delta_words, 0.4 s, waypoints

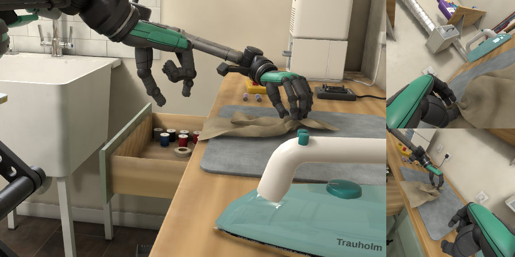R -27 161 686, 23 97 10, 87 -25 43, 18, tips 15 24 124, 15 69 125, 6 43 74, -10 40 66, -21 39 60. L 233 262 927, 28 80 -54, -36 60 71, 11, tips 15 -32 124, 21 -59 125, 4 -57 125, -13 -54 122, -28 -57 109. Camera 471, 1 31 95, 100 -3 0

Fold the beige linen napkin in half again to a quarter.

R close 1t500500500i500500500m500500499r500500500l500500500 L left 1 down 3 away 2 tipaway 1 tipleft 1 close 10t500493500i500507500m500507500r500506500l500508500
